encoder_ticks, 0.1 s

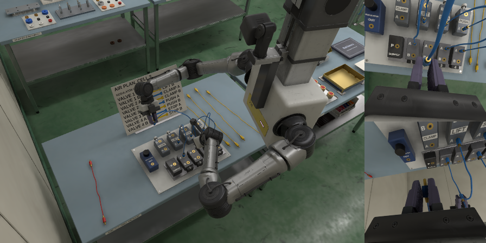R joints 40 44 -41 92 88 -90 -75, 505 -250 225, -16 52 -84, -95 -30 0, 14. L joints 72 20 -106 127 40 -59 46, 316 -68 227, 16 -52 -84, -95 -30 0, 14. Torso joints 535. Base. Camera 659 780 1422, -19 -63 -76, -97 24 4
2501,2547,1580,3089,3051,1021,1195,14,2865,2271,845,3495,2499,1373,2577,14,535,0,0,2048

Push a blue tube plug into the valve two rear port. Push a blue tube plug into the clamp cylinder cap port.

2502,2545,1580,3088,3051,1022,1195,0,2866,2273,845,3495,2501,1374,2575,0,535,-26,-8,2064
